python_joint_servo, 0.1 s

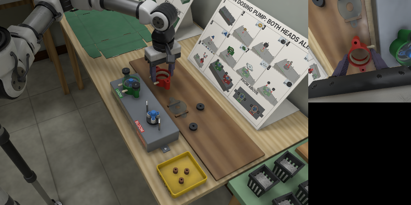R joints -55 97 88 111 83 89 34, 706 -10 75, 0 0 -100, -100 0 0, 58. Torso joints 630. Base. Camera 350 -630 706, 32 60 -73, 89 -46 0
arm.servo_j([-0.952, 1.694, 1.533, 1.929, 1.441, 1.558, 0.593])
arm.gripper.move(0.058)
torso.move(0.630)
base.move(0.000, 0.000, 0.000)

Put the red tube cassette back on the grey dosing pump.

arm.servo_j([-0.952, 1.725, 1.491, 1.923, 1.398, 1.587, 0.593])
arm.gripper.move(0.052)
